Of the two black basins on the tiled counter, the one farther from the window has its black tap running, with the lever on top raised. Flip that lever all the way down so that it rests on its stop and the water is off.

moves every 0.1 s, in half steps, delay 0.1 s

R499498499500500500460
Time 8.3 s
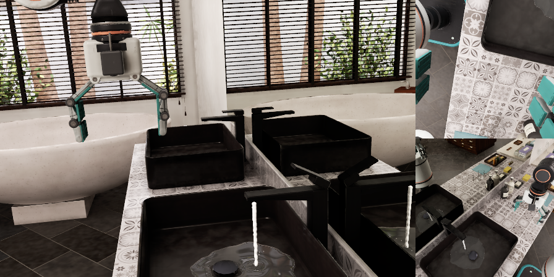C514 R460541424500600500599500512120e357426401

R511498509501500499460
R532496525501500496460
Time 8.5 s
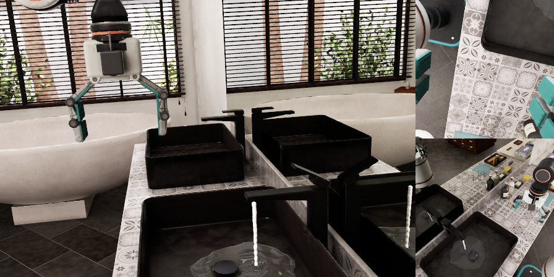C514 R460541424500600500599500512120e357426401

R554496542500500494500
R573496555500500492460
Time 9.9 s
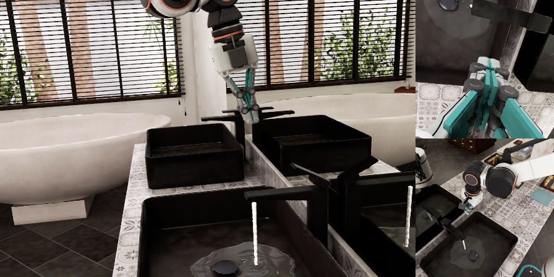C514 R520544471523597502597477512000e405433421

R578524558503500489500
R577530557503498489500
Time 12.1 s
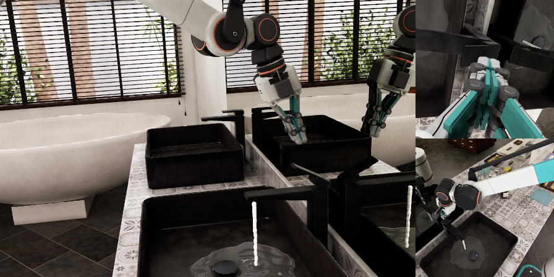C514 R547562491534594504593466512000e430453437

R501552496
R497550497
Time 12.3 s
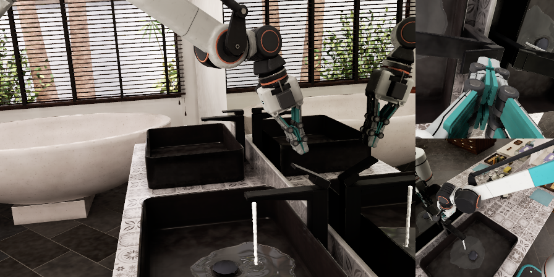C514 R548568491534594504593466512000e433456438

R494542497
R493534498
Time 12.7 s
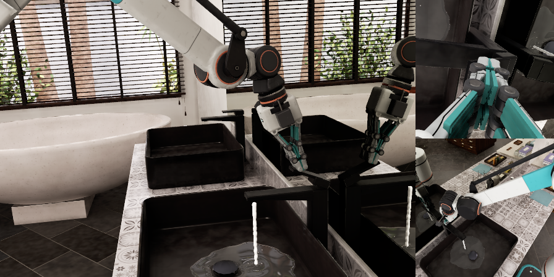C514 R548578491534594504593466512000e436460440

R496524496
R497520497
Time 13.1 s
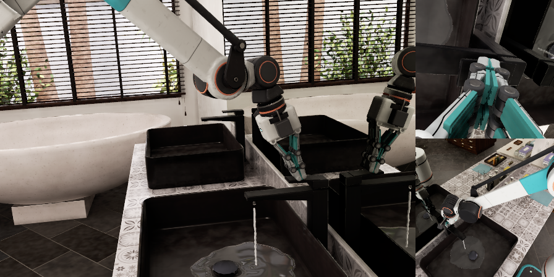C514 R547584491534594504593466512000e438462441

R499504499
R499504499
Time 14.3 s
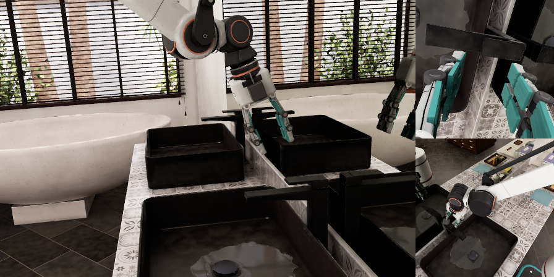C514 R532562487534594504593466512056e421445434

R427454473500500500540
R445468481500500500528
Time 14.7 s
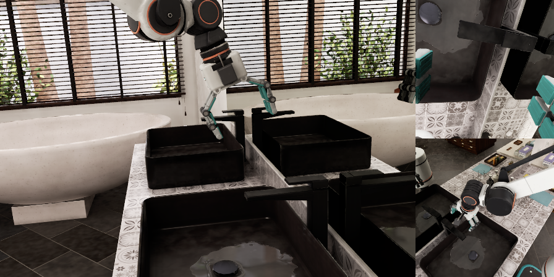C514 R516551481534594504593465512120e407435426

hold
hold
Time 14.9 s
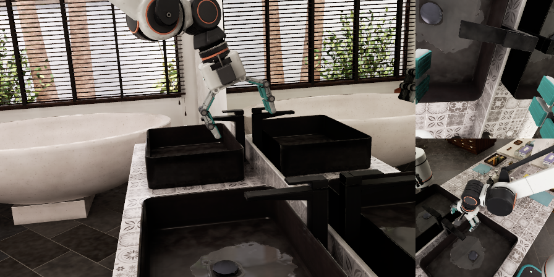C514 R516552481534594504593466512120e406435426

hold
hold
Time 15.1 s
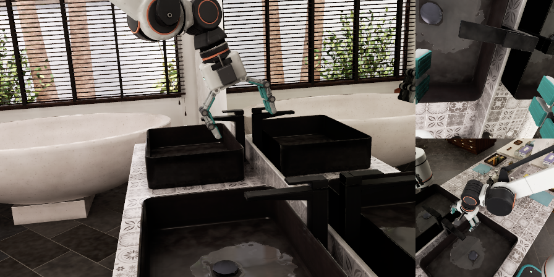C514 R516552481534594504593466512120e406435426

R496496496
R494496497
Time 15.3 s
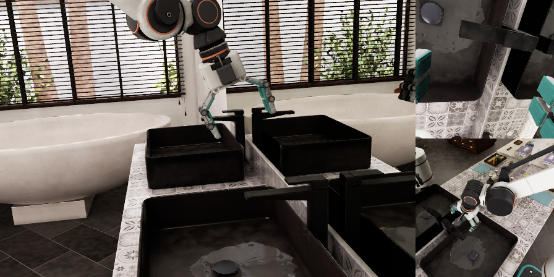C514 R516552481534594504593466512120e406435426

hold
hold
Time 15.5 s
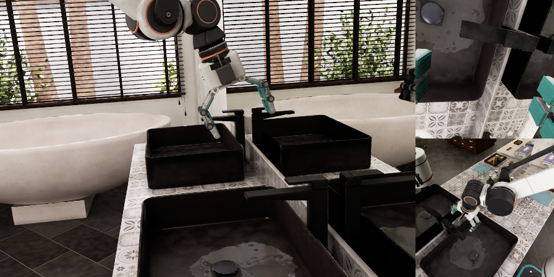C514 R515551481534594504593466512120e406435426

hold
hold
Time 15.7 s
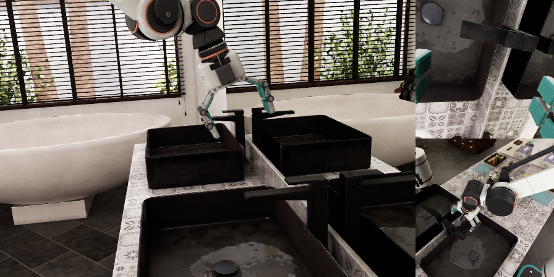C514 R515551481534594504593466512120e405435426

hold
hold
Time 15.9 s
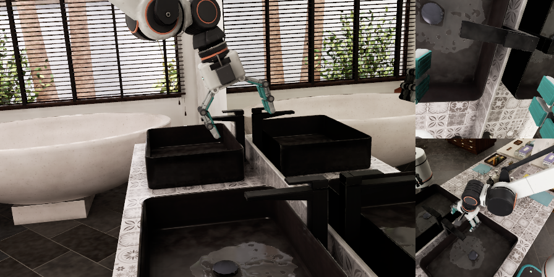C514 R515551481534594504593466512120e405435426

hold
hold
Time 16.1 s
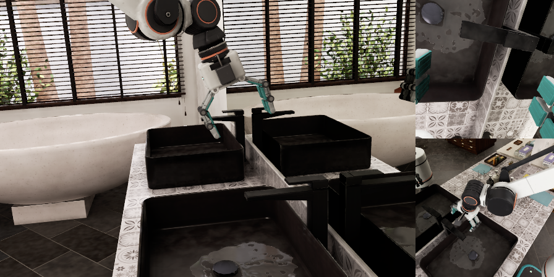C514 R515551481534594504593466512120e406435426

hold
hold
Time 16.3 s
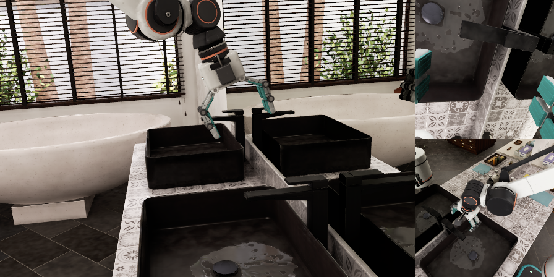C514 R515551481534594504593466512120e406435426

hold
hold
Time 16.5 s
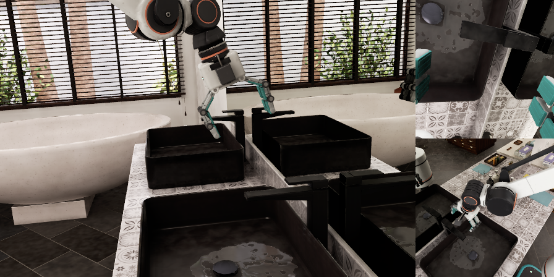C514 R515551481534594504593466512120e406435426

hold
hold
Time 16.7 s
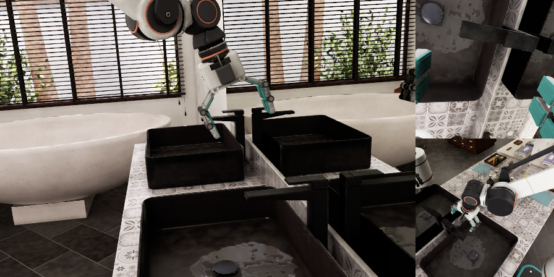C514 R515551481534594504593466512120e406435426

hold
hold
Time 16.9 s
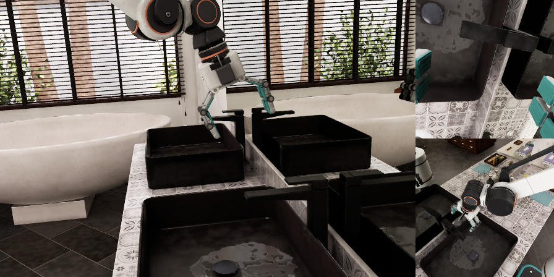C514 R515551481534594504593466512120e406435426

done
